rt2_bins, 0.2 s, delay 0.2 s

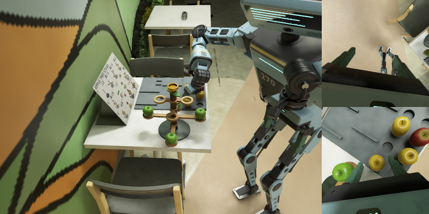R 348 -403 821, 13 -48 -87, -96 -27 0, 72. L 435 350 1177, 0 0 -100, 0 -100 0, 110. Base. Camera 963 743 1749, -28 -74 -61, -92 39 -5

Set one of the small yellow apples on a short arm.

0 128 128 114 128 128 128 88 128 128 128 128 128 128 0 128 128 128
